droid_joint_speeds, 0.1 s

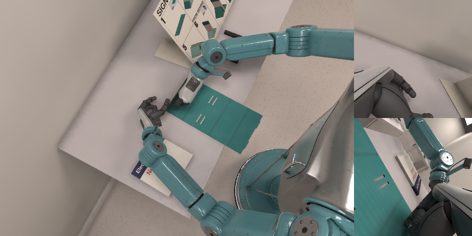R joints 54 15 -53 77 74 -52 -64, 550 27 16, 32 24 -92, -7 97 23, 0, tips 21 44 80, 17 47 124, 6 44 74. L joints 37 14 -20 75 64 -49 40, 612 67 38, -1 -93 -38, -96 -10 27, 27, tips 24 -18 124, 15 -75 125, 6 -43 74. Torso joints 266. Base. Camera 293 322 973, 24 -24 -94, -84 -53 -8

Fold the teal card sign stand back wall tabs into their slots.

[0.00, 0.00, 0.00, 0.00, 0.01, 0.00, -0.01, 1.00, 0.000, 0.000, 0.000, 0.000, 0.000, 0.000, 0.000, 0.000, 0.000, 0.23, -0.11, -0.01, -0.37, -0.05, -0.01, 0.07, 0.69, 0.000, 0.000, 0.000, 0.000, 0.000, 0.000, 0.000, 0.000, 0.000, 0.000, 0.000, 0.000, 0.00]
